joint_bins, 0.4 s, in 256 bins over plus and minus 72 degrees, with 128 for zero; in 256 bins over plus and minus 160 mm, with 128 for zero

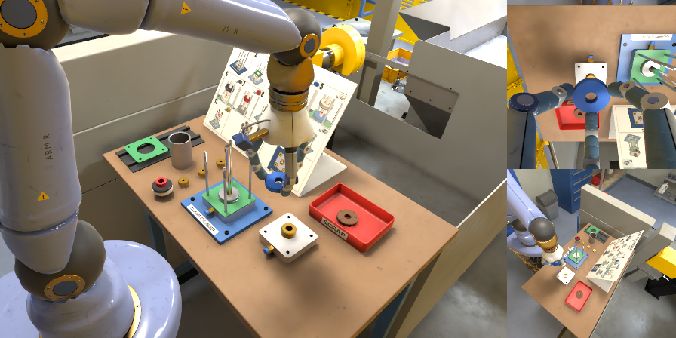R joints 21 3 6 109 0 68 -69, 414 -99 210, 0 0 -100, 59 81 0, 44, tips 0 -33 147, 29 15 148, -21 12 147. Torso joints 503. Base. Camera 1 -407 646, 57 52 -64, 69 -72 3

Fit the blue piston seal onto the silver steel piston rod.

119 127 136 126 128 132 145 52 128 128 128 128 128 128 128 128 128 128 128 128 128
